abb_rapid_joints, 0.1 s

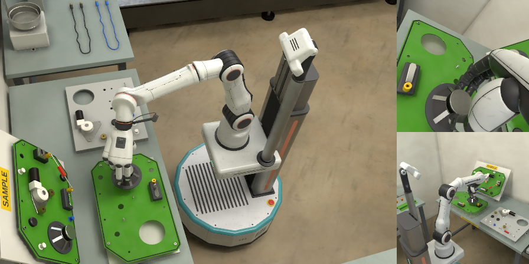R joints -9 12 90 15 74 -94, 602 213 126, 1 -1 -100, 35 94 -1, 45, tips 22 32 176, 34 98 178, 8 99 178, -14 61 79, -31 60 72. Torso joints 331. Base. Camera 689 1105 1601, -23 -55 -80, -96 26 9
MoveAbsJ [-9.2,11.5,90.4,15.0,73.6,-93.7], vmax, fine, tool0;
g_MoveTo 45.2;
Set_thumb [21.8,32.1,176.4];
Set_index [34.0,98.5,178.2];
Set_middle [8.2,98.8,177.7];
Set_ring [-14.3,60.9,79.3];
Set_little [-31.5,59.7,72.4];
Set_torso [330.6];
Set_base [0.0,0.0,0.0];

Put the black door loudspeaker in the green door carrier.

MoveAbsJ [-12.3,14.7,86.5,14.5,78.7,-99.7], vmax, fine, tool0;
g_MoveTo 30.6;
Set_thumb [25.5,71.1,164.4];
Set_index [31.4,78.2,172.8];
Set_middle [7.8,80.4,171.3];
Set_ring [-14.8,60.7,79.7];
Set_little [-30.9,59.7,72.4];
